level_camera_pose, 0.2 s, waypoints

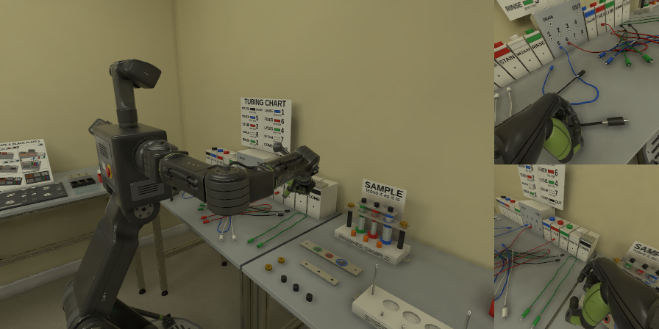R 144 375 883, -36 90 26, 59 0 81, 17, tips 17 25 106, 17 69 108, 7 44 74, -10 41 66, -21 39 60. L -418 598 1408, 14 95 -28, -90 0 -43, 0, tips 17 -38 107, 19 -51 109, 7 -45 63, -10 -43 56, -22 -42 51. Base. Camera 1445, 0 28 96, 100 1 0
R536594471464590526559500581017t500500500i500500500m500500500r500500500l500500500 L395649602514595472410500457000t500500500i500500500m500500500r500500500l500500500 B500500500

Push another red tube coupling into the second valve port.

Rt500500501i500501499r500500499 Lt501494497i501506496m500500501l501501501
